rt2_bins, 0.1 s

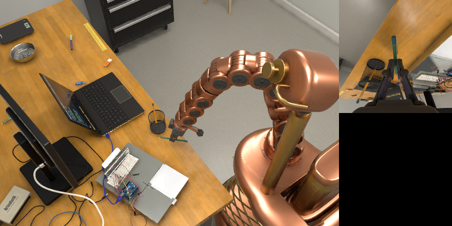R 382 347 84, 24 22 -95, -69 72 -1, 7. Camera -317 737 1356, 52 -29 -80, -55 -83 -6

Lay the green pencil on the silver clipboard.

0 115 140 128 127 129 129 255
